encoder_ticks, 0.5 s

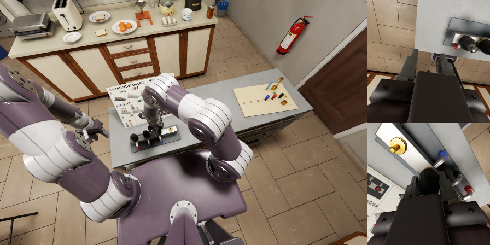R joints -36 42 37 80 0 21 155, 386 44 930, 0 0 -100, -87 50 0, 41. L joints 23 39 -6 126 0 20 -23, 378 326 1050, 0 0 -100, 1 -100 0, 44. Torso joints 858. Base. Camera 5 -15 1714, 45 -13 -89, -27 -96 0
1644,2526,2474,2954,2049,2284,3815,41,2313,2497,1980,3485,2048,2276,1787,44,858,0,0,2048

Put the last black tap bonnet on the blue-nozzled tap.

1643,2526,2473,2953,2048,2285,3816,51,2314,2497,1979,3485,2048,2277,1787,44,858,0,0,2048
